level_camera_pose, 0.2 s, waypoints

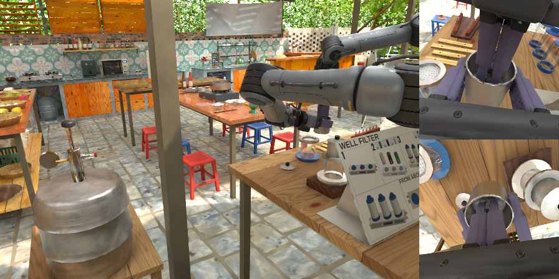R 447 311 1148, 0 100 0, 35 0 -94, 5. L 448 322 1148, 85 26 47, 48 0 -88, 60. Base. Camera 1354, -1 32 95, 100 3 0
R612578537500600500535500406005 L612580537585526547548500412060 B500500500

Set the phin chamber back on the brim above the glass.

R612578537500600500486500401000 L612580537584526547549500413051
